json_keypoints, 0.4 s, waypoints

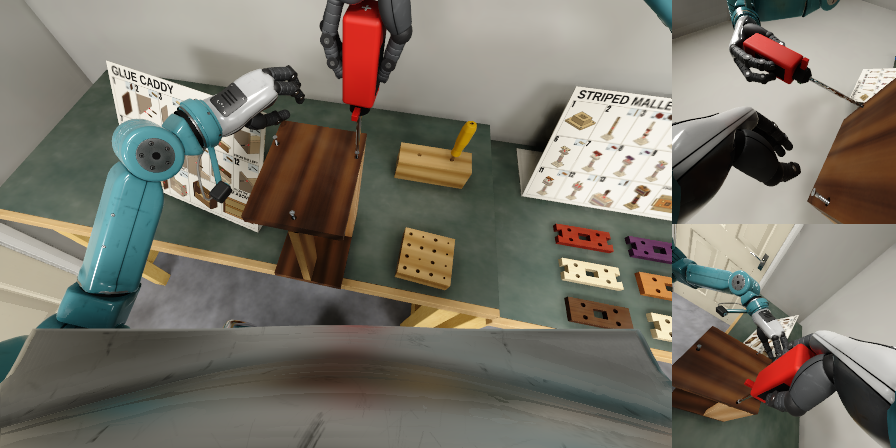R 431 -32 1255, 0 0 -100, 44 90 0, 35, tips 14 21 124, 29 69 125, 5 73 125. L 493 77 1144, 63 -42 -65, -32 62 -72, 21, tips 15 -29 124, 21 -64 126, 4 -65 125. Base. Head 0 62. Camera 94 0 1479, 47 0 -88, 0 -100 0
{"right": {"points": [430.5, -31.4, 1374.8, 418.6, -56.3, 1254.8, 442.9, -7.2, 1254.7], "thumb": [13.6, 20.9, 124.1], "index": [29.4, 68.7, 124.6], "middle": [5.3, 72.8, 125.3]}, "left": {"points": [417.1, 127.5, 1222.4, 486.5, 89.5, 1129.8, 499.6, 64.3, 1159.0], "thumb": [15.2, -29.0, 124.3], "index": [21.0, -64.5, 125.5], "middle": [4.4, -65.0, 125.2]}, "base": [0.0, 0.0, 0.000], "head": [0.000, 1.084]}

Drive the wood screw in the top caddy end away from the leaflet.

{"right": {"points": [431.2, -31.3, 1367.7, 422.0, -49.1, 1247.8, 439.3, -14.5, 1247.6], "thumb": [25.6, 68.8, 102.1], "index": [19.5, 39.7, 112.6], "middle": [4.2, 53.6, 118.5]}, "left": {"points": [417.9, 127.6, 1222.1, 487.1, 89.7, 1129.4, 500.4, 64.2, 1158.9], "thumb": [14.8, -28.3, 124.7], "index": [21.0, -64.4, 125.6], "middle": [4.5, -64.8, 125.2]}, "base": [0.0, 0.1, 0.000]}
